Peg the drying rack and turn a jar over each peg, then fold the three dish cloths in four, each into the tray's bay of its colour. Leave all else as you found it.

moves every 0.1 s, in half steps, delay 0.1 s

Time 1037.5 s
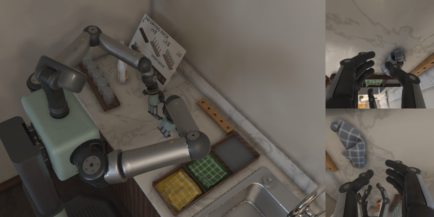C550 R531823482502596529420519443028t500476645i523522647m500522646r477522647e540725393 L520829513533592478571491569024t500521644i523481646m500479646r477481646e429742555

R506484457503498502500 L510512510477488492500t500500501r500499500
R504486456503498502500 L511512509477486492500
R504486456503500502500e496496454 L513512510477486492500
R505486459503500502500 L514514508477488492500
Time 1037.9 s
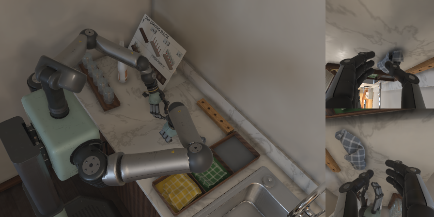C550 R533820473502595532421520443028t500476645i523522647m500522646r477522647e541725381 L523832515541585466564500577024t500521645i523480647m500480646r477480646e423750558

R503486458503500502500 L519520504478486490500
R503486458503498502500 L523522499481486489500
R504488461503498502500 L523524497484486488500
R503488467503500502500 L522520494485488489500
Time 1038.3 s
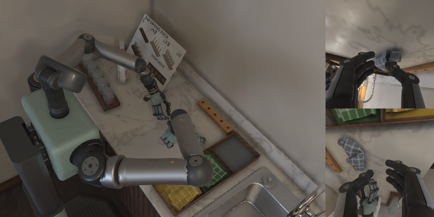C550 R534817464500594534421521443028t500476645i523522647m500522646r477522647e540725369 L528836517550576458556509582024t500522645i523480647m500480646r477480647e420759559

R501490473503500504500 L519518495489490491500
R501492478 L516514495491490492500
R500494484 L511510497494492494500
R498494487502500501500 L505508498495496497500
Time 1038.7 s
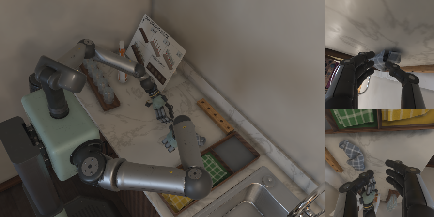C550 R535815458498593536420521443028t500476645i523522647m500522646r477522647e538727360 L532841516558568456550513586024t500522645i523480647m500480646r477480647e419766558

L504502497497498498500
L499500497
hold
hold
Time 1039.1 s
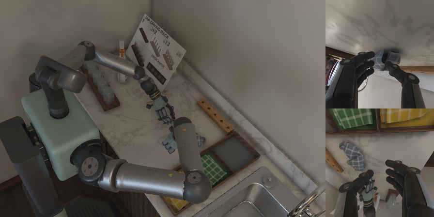C550 R535814456498593537420521443028t500476645i523522647m500522646r477522647e538727358 L534842515560566456548514586024t500522645i523480647m500480646r477480647e419768558

R498498499 L499502497
L501506494
L505510491
L506512490
